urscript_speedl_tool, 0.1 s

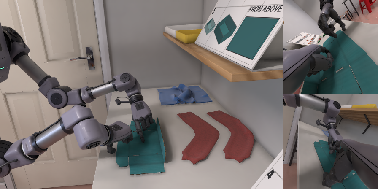R -111 462 728, 7 91 41, 58 -37 73, 41, tips 15 8 118, 24 85 120, 5 44 74, -11 40 66, -27 37 60. L -24 491 831, 21 97 -15, -15 19 97, 0, tips 32 -78 95, 26 -111 121, 5 -40 64, -11 -37 58, -27 -36 55. Base. Camera 490, -2 35 94, 100 6 0

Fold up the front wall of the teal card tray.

speedl(in_tool([-0.059, 0.018, -0.003, 0.00, 0.00, 0.00]), a=5) # right
rq_move(147) # right
set_thumb([0.000, 0.000, 0.000]) # right
set_index([0.000, 0.000, 0.000]) # right
set_middle([0.000, 0.000, 0.000]) # right
set_ring([0.000, 0.000, 0.000]) # right
set_little([0.000, 0.000, 0.000]) # right
speedl(in_tool([0.000, 0.000, 0.000, 0.00, 0.00, 0.00]), a=5) # left
rq_move(255) # left
set_thumb([0.000, 0.000, 0.000]) # left
set_index([0.000, 0.000, 0.000]) # left
set_middle([0.000, 0.000, 0.000]) # left
set_ring([0.000, 0.000, 0.000]) # left
set_little([0.000, 0.000, 0.000]) # left
set_base([0.000, 0.000, 0.00])
